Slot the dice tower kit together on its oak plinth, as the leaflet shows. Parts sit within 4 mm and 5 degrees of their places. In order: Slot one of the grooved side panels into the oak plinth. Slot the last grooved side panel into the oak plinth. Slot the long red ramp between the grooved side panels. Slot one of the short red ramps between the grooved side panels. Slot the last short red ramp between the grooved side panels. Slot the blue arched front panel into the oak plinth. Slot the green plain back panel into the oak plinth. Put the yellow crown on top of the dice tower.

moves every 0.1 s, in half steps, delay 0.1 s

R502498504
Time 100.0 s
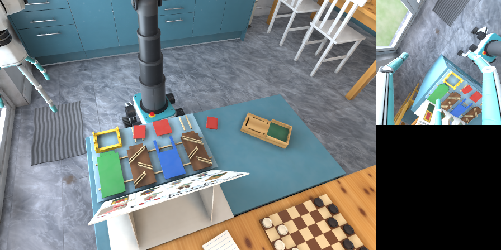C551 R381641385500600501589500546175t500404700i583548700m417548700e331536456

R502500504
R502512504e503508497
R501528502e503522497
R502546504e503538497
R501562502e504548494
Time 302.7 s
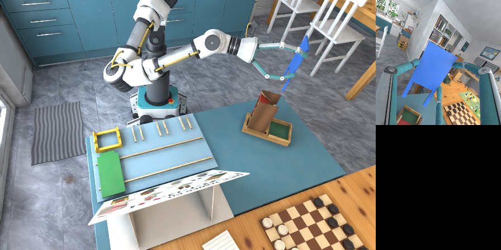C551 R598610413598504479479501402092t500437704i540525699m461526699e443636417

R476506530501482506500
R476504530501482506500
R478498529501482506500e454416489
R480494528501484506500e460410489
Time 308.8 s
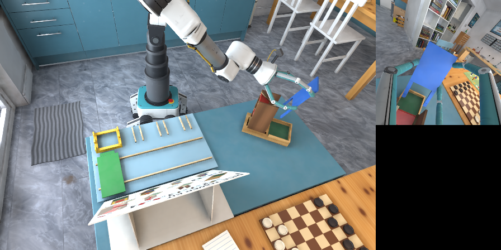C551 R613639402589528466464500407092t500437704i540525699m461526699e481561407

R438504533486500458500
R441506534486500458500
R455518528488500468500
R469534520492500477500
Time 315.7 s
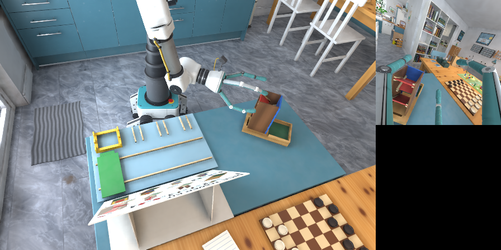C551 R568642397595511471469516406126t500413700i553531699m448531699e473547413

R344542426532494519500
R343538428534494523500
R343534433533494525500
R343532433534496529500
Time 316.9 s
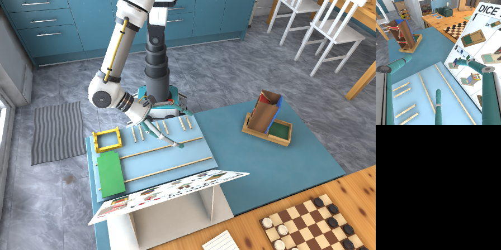C551 R495664365575566492452546425126t500413700i553531699m448531699e481547414

R360540432530522555500
R362540431527524558500
R363540430523528560500
R363540428520530561500
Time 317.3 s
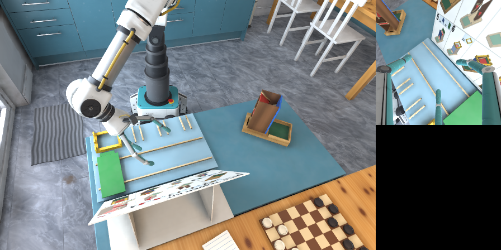C551 R475671356555583497434541437126t500413700i553531699m448531699e485554410

R363542430516532563500
R364540432512534562500
R369538439509534561500
R382540448504530555500
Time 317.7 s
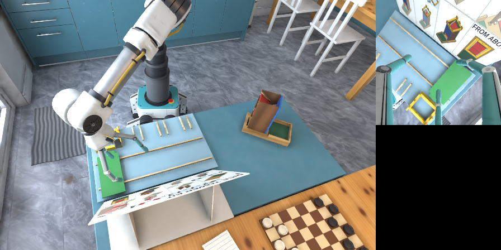C551 R449680344521598499412519456126t500413700i553531699m448531699e490570404

R402546459502526545500
R437554475500518530500
R467554488499510518500
R488542497
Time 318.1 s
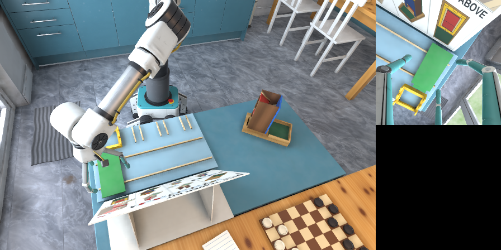C551 R436688339502600500406502466126t500413700i553531699m448531699e490580402

R496526502
hold
hold
hold
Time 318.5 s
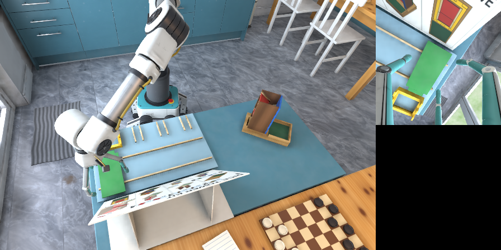C551 R435692339500600500406500467126t500413700i553531699m448531699e489581402

R499498503
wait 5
R502498504
hold
hold
hold
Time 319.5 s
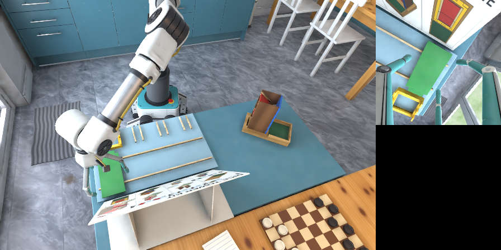C551 R436692339500600499406500466126t500413700i553531699m448531699e489581402

hold
R499506503
R499516503
R501524502
R501526502
R501528502
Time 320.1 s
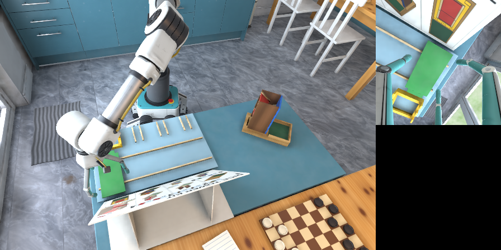C551 R436694339500600500406500467126t500413700i553531699m448531699e489583402

R501526502
R501520502
R501510502
hold
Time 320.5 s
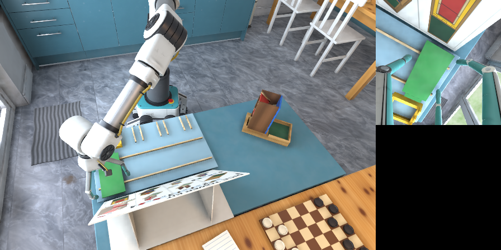C551 R436699338500600500406500466126t500413700i553531699m448531699e488585401

hold
hold
Rt500514501i488493500m512493500
Rt500527504
Rt500527503
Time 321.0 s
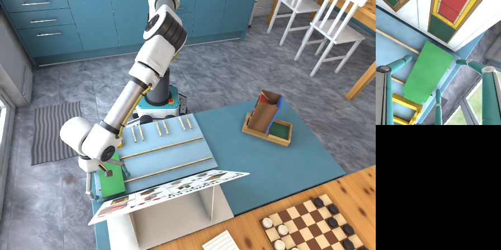C551 R436699338500600499406500466110t500422701i546527699m454527700e488585401

Rt500527501
Rt500527500i497496500m501497500
Rt500527499i496490500m502492500
Rt500527499i495482500m503485500
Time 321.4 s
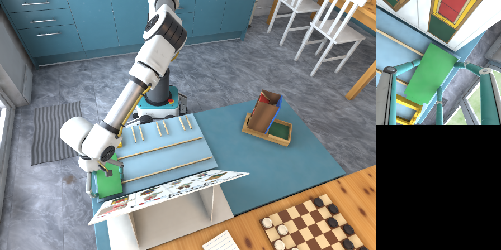C551 R436699338500600499406500466096t500441703i542531699m458530700e488585401

Rt500527499i493476499m504479499
Ri490474498m507475498
Ri487472497m510474497
hold
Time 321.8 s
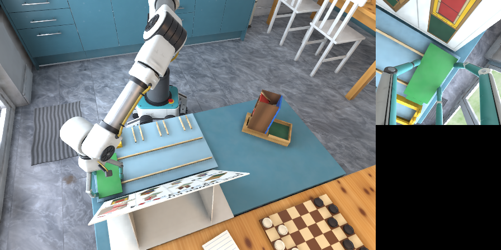C551 R436699338500600499406500466094t500438703i540528700m458526700e488585401

hold
R500480504
R500462504
R502440504
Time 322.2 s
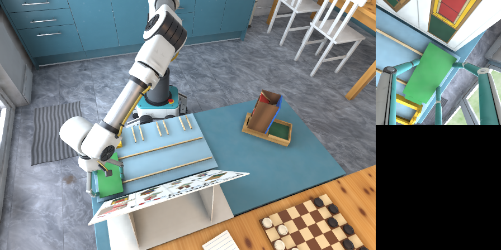C551 R436697338500600499406500467093t500437703i540526700m458525700e488584401

R503430503
R503432503
R500442504
R499460503
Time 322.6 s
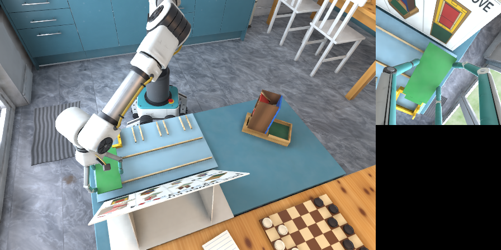C551 R436688339500600499406500466093t500437703i540526700m458525700e491579402

hold
hold
hold
hold
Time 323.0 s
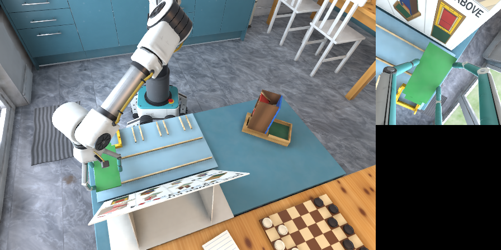C551 R436685339500600499406500466093t500437703i540526700m458525700e491578403

R519490518499496492500
R539482535495490483500
R570472557493484473500e510434518
R594464573489478464500
R612464584488476457500
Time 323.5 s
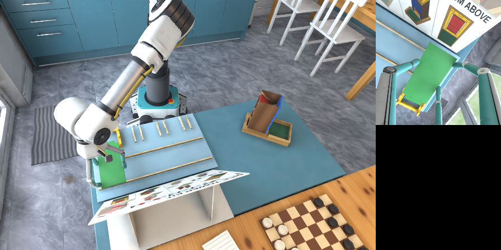C551 R443683343509600497408507461093t500437703i540526700m458525700e493568405

R624466590484474452500
R633468591481474450500
R638470589478474449500
R640472588476474449500
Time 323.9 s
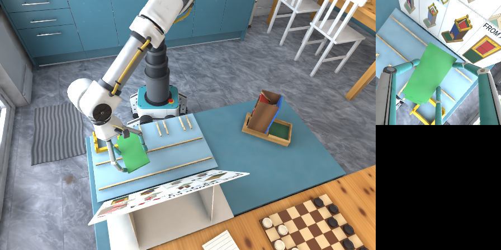C551 R464678356533594490418524448093t500437703i540526700m459525700e492552412

R641472590473474448500
R641472590472476449500
R640472592470478450500
R637472591468482451500
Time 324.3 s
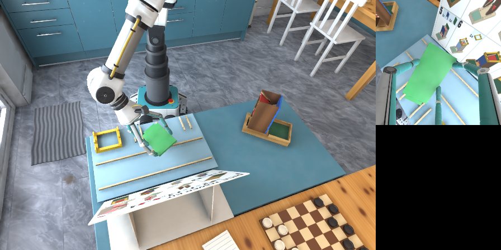C551 R488673369558580484434535434093t500437703i539526700m459525700e485542417

R635472590466484451500
R635472590463486450500
R635474590462486451500
R639478590461488454500
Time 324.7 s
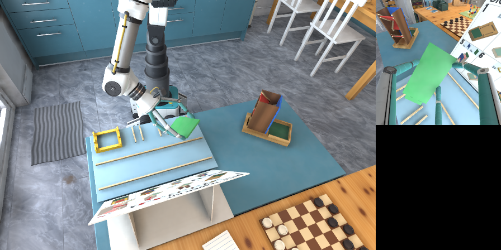C551 R510668382578558476449536422093t500437703i539526700m459525700e474540418

R642484587460490456500
R645484584458494457500
R646482581458496457500
R648478580457498460500
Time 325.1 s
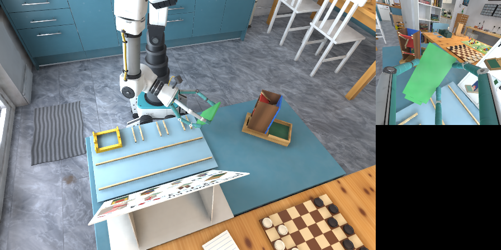C551 R533664394590533471461528412093t500437703i539526700m459524700e467552412

R649474584457500462500
R653472589458502464500
R650476590459502465500
R633500578466502471500
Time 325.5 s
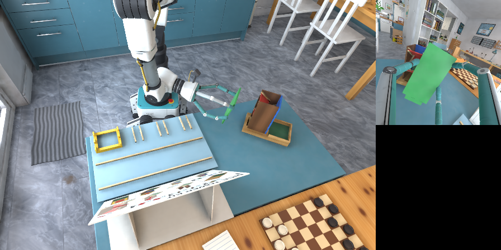C551 R557659406594507466466515407092t500436703i539526700m459524700e472573403

R608524558473502479500
R576544535
R547548519
R523538508
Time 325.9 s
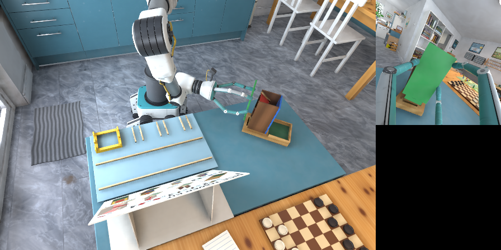C551 R574662415593492465466506406092t500436703i539526700m459524700e482592400

R508524503
hold
hold
hold
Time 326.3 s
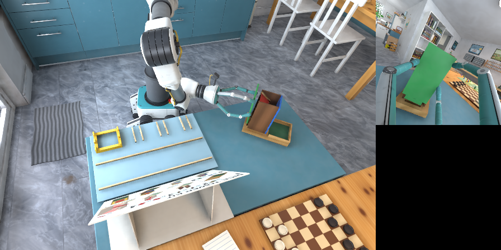C551 R576666415593491465466506406092t500436703i539526700m459524700e484596400

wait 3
R496496502
hold
hold
R497500499
R499504498
R502506495500502500500
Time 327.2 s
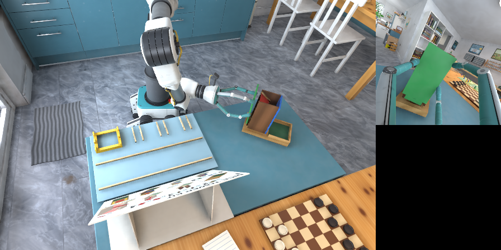C551 R576666415593491465466506406092t500436703i539526700m459524700e484596400

R504506494
R502506495
R500506496
R498504496
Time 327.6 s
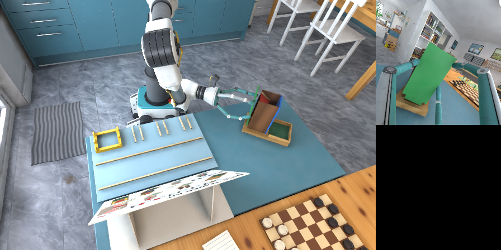C551 R577668414593491465465506406092t500436703i539526700m459524700e484597400

R498502496
R500500500495500504500
R502500506492500506500
R503502512488500507500
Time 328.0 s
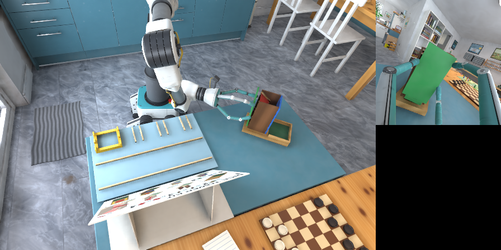C551 R577668413593492465465505406092t500436703i539525700m459524700e484597400

R504504514490500507500
hold
R501504506495500504500
R500502504
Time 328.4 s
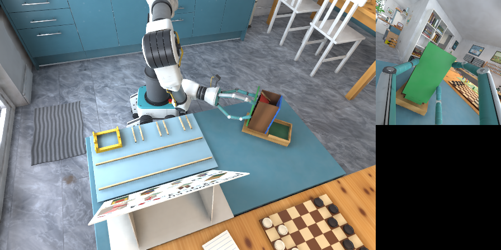C551 R578669415593493465465499406092t500435703i540524700m460524700e485597400

hold
hold
hold
R497496503
R497492503
